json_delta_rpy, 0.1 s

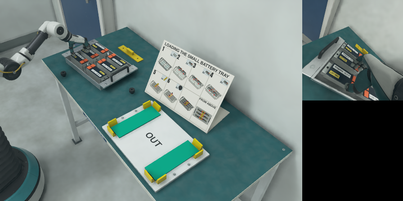R 671 -300 102, -1 -3 -100, 97 -24 0, 58, tips 15 11 124, 21 83 126, 4 84 125, -13 83 122, -28 85 109. Base. Camera -297 -1451 1104, 59 40 -70, 55 -83 -1

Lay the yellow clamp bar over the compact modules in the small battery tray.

{"arm": {"position": {"x": 0.6, "y": -7.2, "z": 3.1}, "rotation": {"roll": 0.7, "pitch": -0.1, "yaw": -1.5}}}
